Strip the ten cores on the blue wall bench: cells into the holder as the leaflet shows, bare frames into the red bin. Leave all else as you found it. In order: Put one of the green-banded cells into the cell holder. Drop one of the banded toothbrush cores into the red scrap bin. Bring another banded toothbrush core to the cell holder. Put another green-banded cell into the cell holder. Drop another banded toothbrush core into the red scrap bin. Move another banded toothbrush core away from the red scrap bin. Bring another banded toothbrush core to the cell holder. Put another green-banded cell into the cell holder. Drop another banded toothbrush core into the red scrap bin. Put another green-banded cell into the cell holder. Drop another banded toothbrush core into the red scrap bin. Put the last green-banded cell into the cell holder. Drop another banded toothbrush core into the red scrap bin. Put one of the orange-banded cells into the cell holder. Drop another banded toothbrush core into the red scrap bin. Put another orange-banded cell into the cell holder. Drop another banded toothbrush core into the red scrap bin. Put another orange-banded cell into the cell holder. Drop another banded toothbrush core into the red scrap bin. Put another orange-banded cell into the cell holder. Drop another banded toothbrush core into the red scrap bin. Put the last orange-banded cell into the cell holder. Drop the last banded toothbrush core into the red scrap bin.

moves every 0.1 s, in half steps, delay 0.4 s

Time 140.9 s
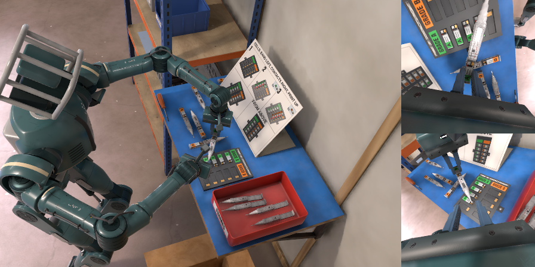C552 R522814462532566568591500458036e454769369 L533823499498600500404498527015e478772549

R522542545 L486496460
R522542544 L487496472
R514530531 L490496480
R507514515 L495496489
L499498496
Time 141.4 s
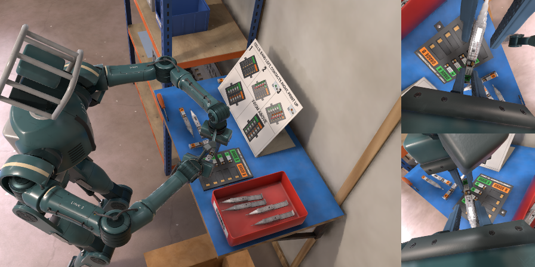C552 R525820468532566568591500458033e457773376 L530821480498600500410498543015e481772537

R500500500499500498503
L500500500
R500500500500500500496
hold
hold
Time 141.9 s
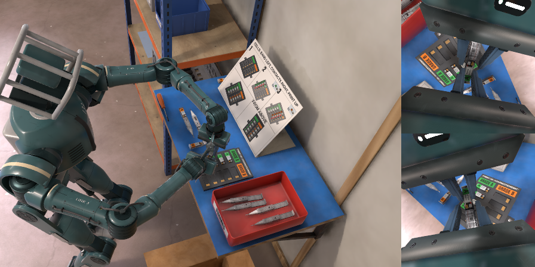C552 R527824473532566568591500458034e459776380 L529820478498600500410499543015e482771535

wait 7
R504500499
R506502498500500500468
hold
hold
hold
